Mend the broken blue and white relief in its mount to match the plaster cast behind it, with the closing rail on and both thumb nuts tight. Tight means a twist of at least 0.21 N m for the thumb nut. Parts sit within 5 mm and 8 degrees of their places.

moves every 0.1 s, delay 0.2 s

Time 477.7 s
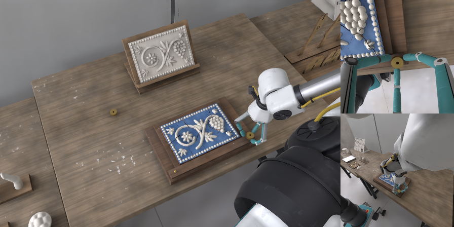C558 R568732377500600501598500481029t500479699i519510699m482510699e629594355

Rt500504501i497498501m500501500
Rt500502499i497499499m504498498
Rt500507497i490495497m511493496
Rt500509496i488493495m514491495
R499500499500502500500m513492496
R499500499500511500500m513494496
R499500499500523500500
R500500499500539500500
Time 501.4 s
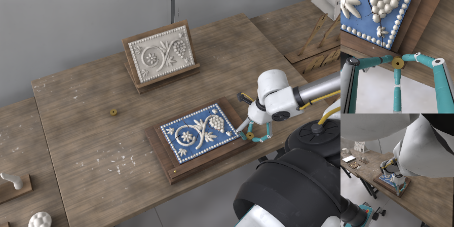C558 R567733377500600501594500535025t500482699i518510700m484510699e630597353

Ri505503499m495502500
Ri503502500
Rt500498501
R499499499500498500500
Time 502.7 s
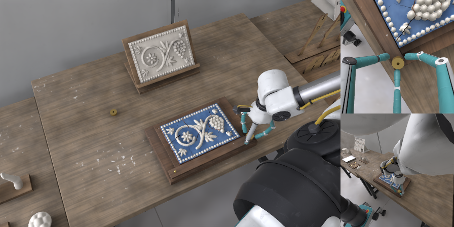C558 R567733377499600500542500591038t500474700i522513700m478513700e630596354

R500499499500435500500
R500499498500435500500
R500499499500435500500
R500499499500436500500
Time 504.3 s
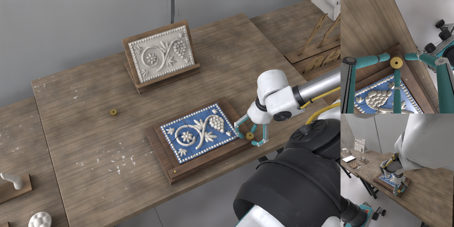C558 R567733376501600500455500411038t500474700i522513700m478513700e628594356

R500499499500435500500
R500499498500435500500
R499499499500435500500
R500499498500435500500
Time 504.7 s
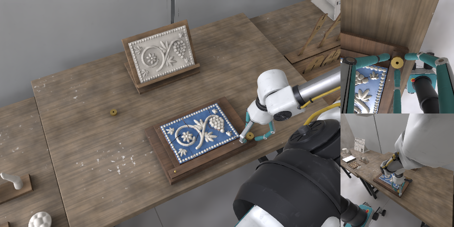C558 R568733377501600500529500404038t500474700i522513700m478513700e627593357

R499498499500437500500e500499500
R499498499500446501500
R499498498500458501500
R500499498500475500500
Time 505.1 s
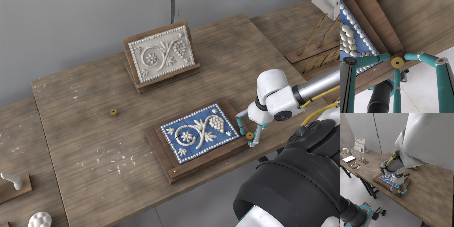C558 R568733377501600500588500452038t500474700i522513700m478513700e626592358

R500499498501488500500
hold
hold
hold
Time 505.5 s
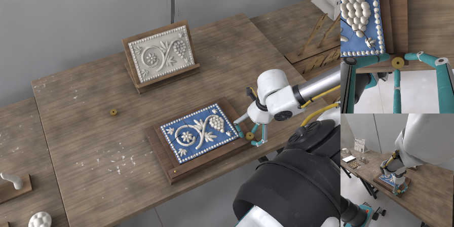C558 R567733377500600500599500489038t500474700i522513700m478513700e626592357

hold
R500499499t500504500i497498500m502498500
Rt500506500i495497500m504497500
Rt500506500m504497500
Rt500506500i495497500m505498500
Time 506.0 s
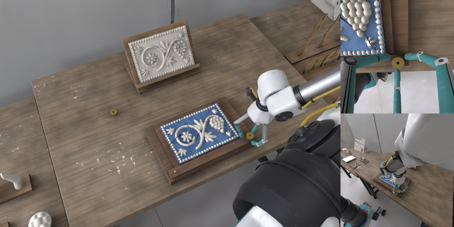C558 R567733377500600501599500489037t500475700i521513700m478512700e626592357

Rt500506500i495497500m505498500
Rt500506500i499499500m505498500
R500499498500502500500t500502499i497498499m501499499
R501499498500511500500t500512496i485491494m513492495
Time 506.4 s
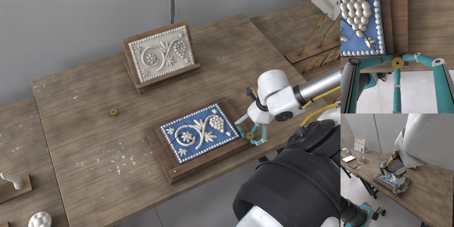C558 R567733377500600501599500489024t500483700i517510700m484509700e626592357

R501499499500523500500t500521492i472484488m525485489
R500499499500539500500t500525490i468482485m529483487
R500499499500552500500t500525490i468482485
R500499498500560500500t500527489i465480483m532483485
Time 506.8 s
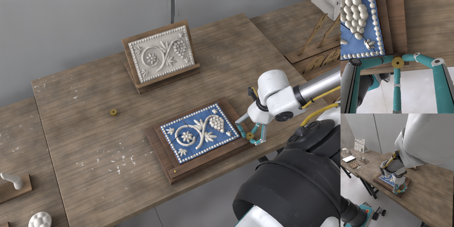C558 R568733377500600501598501478021t500484700i516509700m486508699e627592357

R501498498500563500500i465479482m532483484
R501498498499564500500t500527489
R501499497499565500500
R501499497500565500500
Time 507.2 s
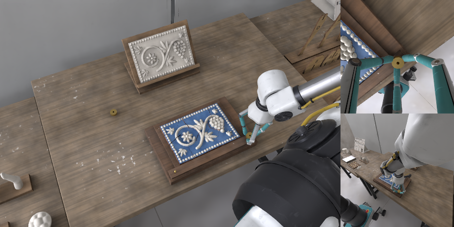C558 R567733377500600501564501423019t500485699i515509700m486507699e627593357

R501498497500563499500
R501498496500554499500
R500499496499542500500m533485485
R500499496500525500500e503502497
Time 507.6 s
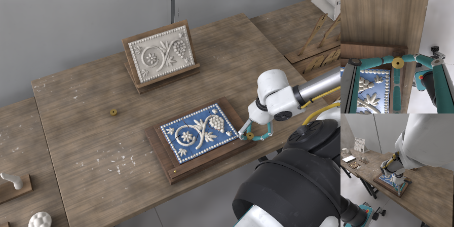C558 R568733377500600501493501400019t500485699i515509699m486507699e627593357

hold
hold
hold
hold
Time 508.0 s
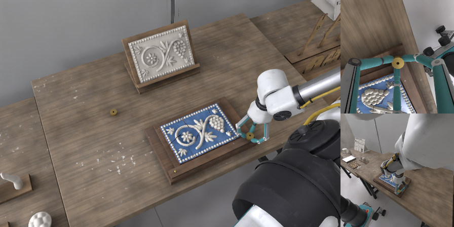C558 R567733377501600500456500410019t500485699i515509699m486507699e628594356

R500498495500510500500
R500498496500523500500
R500498496500540500500
R500498496499552500500m534485484
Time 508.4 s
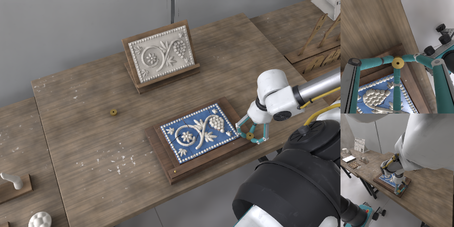C558 R568733377501600500450501413019t500485699i515509699m486507699e628594356

R499498496499560500500
R499498496500563500500
R499498496500564500500
R499499496500564500500
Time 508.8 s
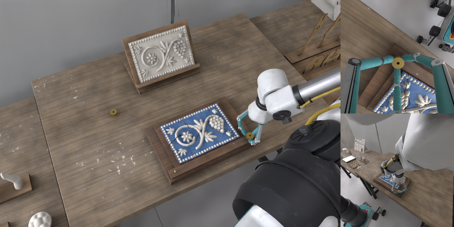C558 R568733377501600499409500458019t500485699i515509699m486508699e628594356

R499499496500564501500
R498499496500563501500e503504497
R498499497500554500500
R498499497500542500500
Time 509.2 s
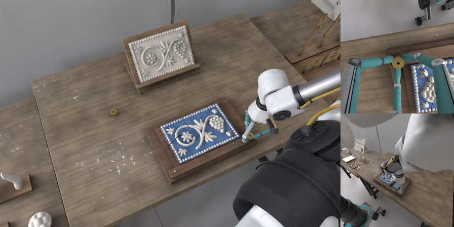C558 R568733377500600499405500532019t500486699i516509699m487508699e629595355

R498499497500525500500
hold
hold
hold
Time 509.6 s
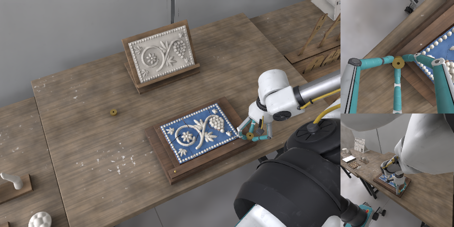C558 R568733377500600499430500572019t500486699i516509699m487508699e629596355

hold
R497498498500510500500
R497498498500522500500
R497498498500540500500
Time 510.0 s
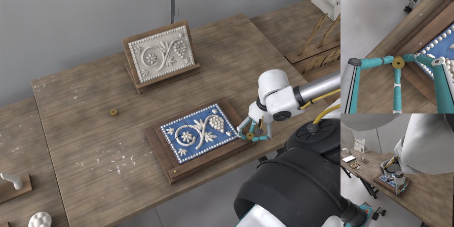C558 R568733377500600499432500573019t500486699i516509699m487508699e629596355

R498498498500552500500
R498499498500560501500
R498499498500563500500
R498499499501564500500
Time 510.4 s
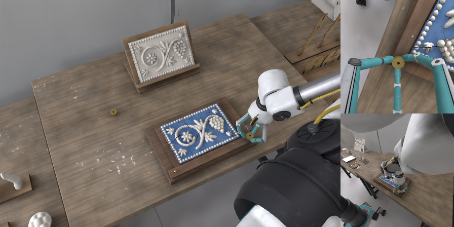C558 R568733377500600499473501596019t500486699i516509699m487508699e629596355

R498499499500564500500
R498498499500564500500
R499498500500563500500
R499498500500554500500
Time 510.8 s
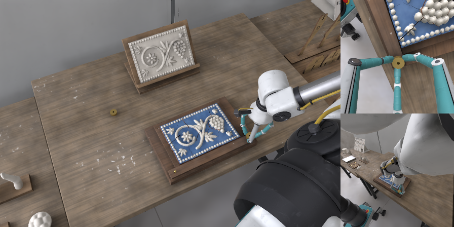C558 R567734377499600500547500588019t500486699i516509699m487508699e630596354

R500498500501542500500
R500498500501525500500t501525490m533485484
hold
hold
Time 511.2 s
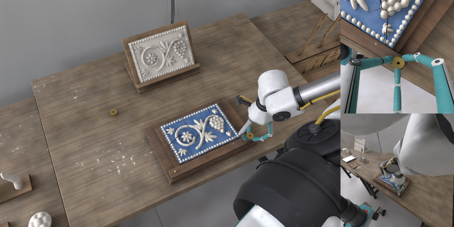C558 R567733377499600500589500546019t500485699i516509699m487508699e630596354

hold
R501498500500500500500
hold
hold
Rt501519493i472485488m525488489
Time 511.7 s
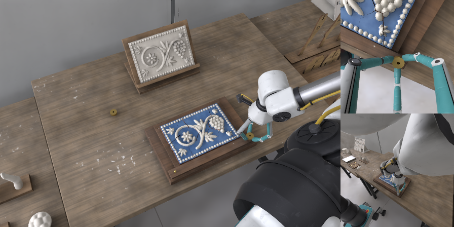C558 R567733377499600501592500540019t500485699i516509699m487508699e630596354

Rt500507498i490495497m509496497
Rt500499500i501500500m499500500
Rt500499500i501501500m499501500
Rt500499500i501501500m499501500
R500499499t500499500i502501500m499502500
Rt500495500i504503500m496503500
Rt500492500m494503500
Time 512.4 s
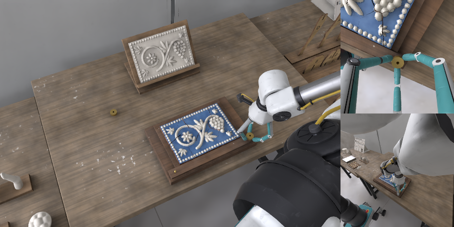C558 R568733377499600500592500540025t500482699i518510700m485509699e630596354

hold
Rt500497500
R499499498500498500500
R499499498500489500500t500501500
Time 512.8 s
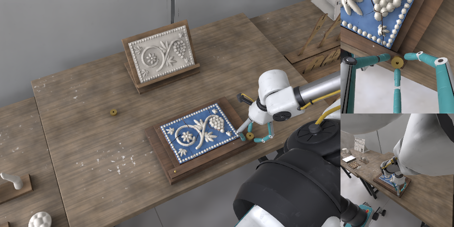C558 R568733377499600501592500540037t500474699i522512700m479512699e630596354

R499499499500477500500
R499499499500461500500
R500499499500448500500
R500499498500440500500
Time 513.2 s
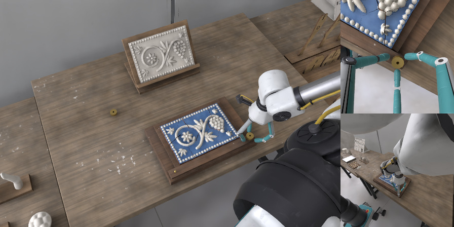C558 R568733377499600500587500550038t500475699i522513700m478513699e630596354

R500498499500437500500
R500498498500436500500
R500499498500435500500
R499499498500435500500
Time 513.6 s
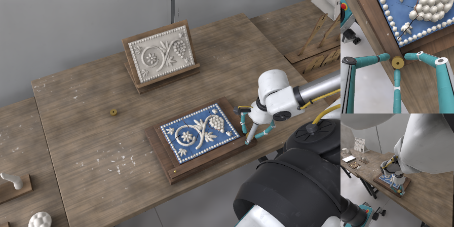C558 R567733377499600500538500592038t500475699i522513700m478513699e629595355

R499499499500436500500
R499499499500436500500
R499499499500436500500
R500499499500436500500
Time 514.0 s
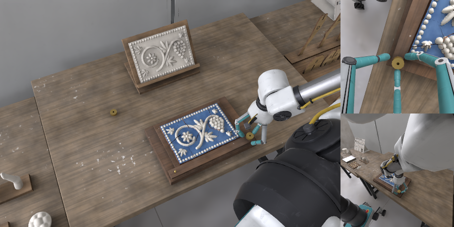C558 R567733377499600499463500593038t500475699i522513700m478513699e629595356

R500499499500436500500
R500499499500436500500
R499499499500436500500
R499499498500436500500
